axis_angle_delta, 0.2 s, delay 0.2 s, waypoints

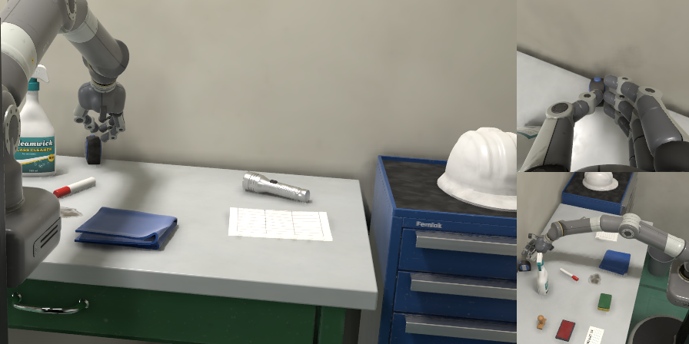R 971 75 103, 64 23 -73, 34 -94 0, 0, tips 0 -12 176, 30 10 179, 0 10 179, -30 13 178. Camera -930 -460 534, 96 6 -26, 8 -99 6

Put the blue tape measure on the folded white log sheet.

position: -0.3 0.8 0.0; rotation: 0.96 0.13 0.26 0.2; gripper: 4.5; thumb: 0.0 -2.7 0.0; index: 0.0 2.3 0.0; middle: 0.0 2.2 0.0; ring: 0.0 2.1 0.0
